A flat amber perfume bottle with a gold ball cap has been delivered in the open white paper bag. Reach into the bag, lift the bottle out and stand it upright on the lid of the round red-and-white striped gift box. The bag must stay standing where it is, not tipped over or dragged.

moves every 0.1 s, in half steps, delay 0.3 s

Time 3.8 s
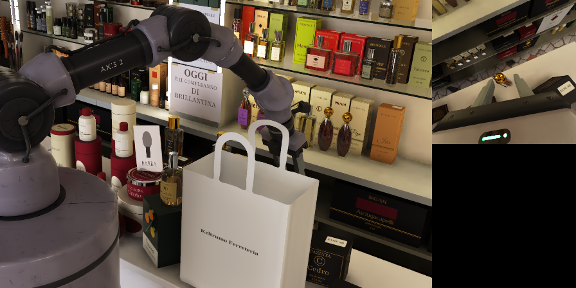C522 R559651566530591530570500429051e484549504

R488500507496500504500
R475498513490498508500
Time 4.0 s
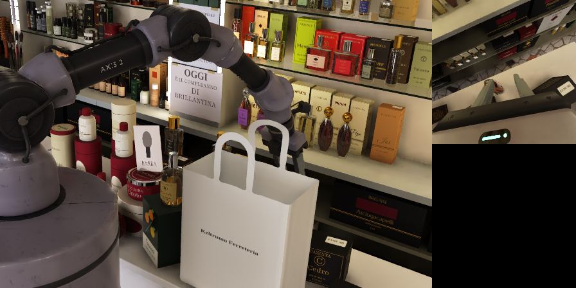C522 R559651566530591530570500429051e484549504

R469498518489496511500
R471498517489496511500
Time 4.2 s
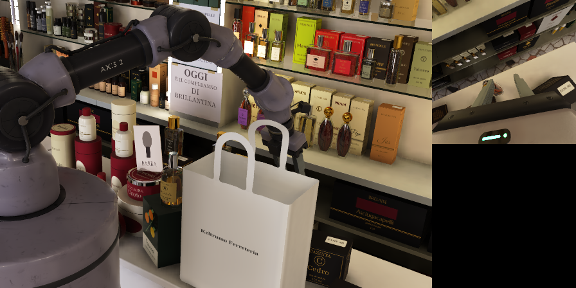C522 R558651566530591529570500429051e484549504

R477498513490498508500
R481500511492500506500
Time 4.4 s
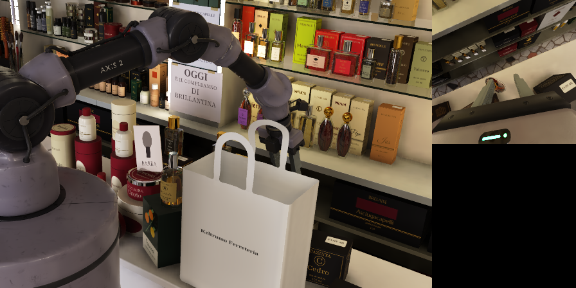C522 R555651568526593526571500429051e484550505

R490498506496500504500
R498500500
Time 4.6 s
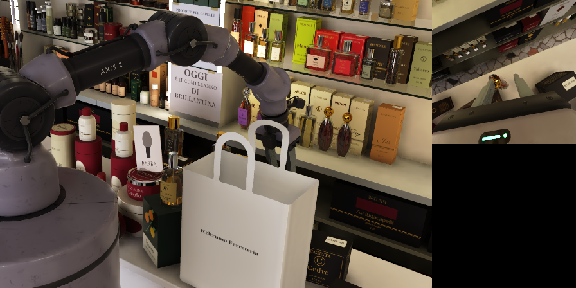C522 R552651570522595522572500430051e483552507

hold
hold
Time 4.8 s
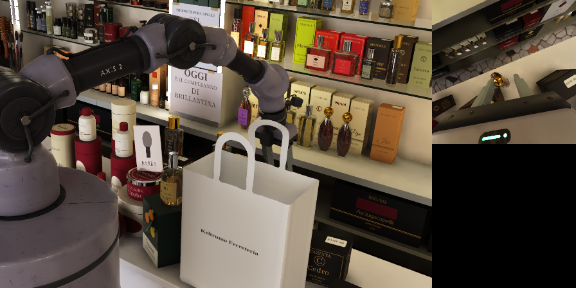C522 R551651571520596520572499430051e482554509

R488512507496494504500
R477524513492490506500
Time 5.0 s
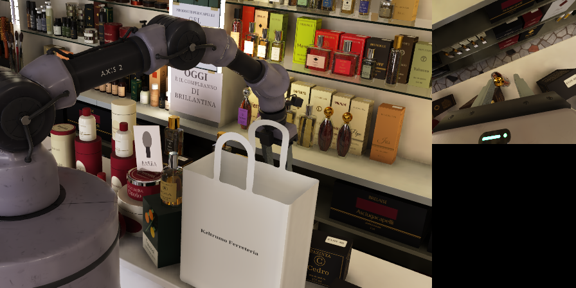C522 R551651571520596520572500430051e482554509

R483538515494492504500
R495544512498494502500
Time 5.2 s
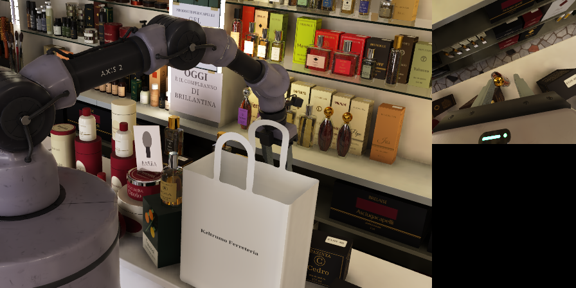C522 R550651571519596520572500431051e482554509

R503544510
R504536508
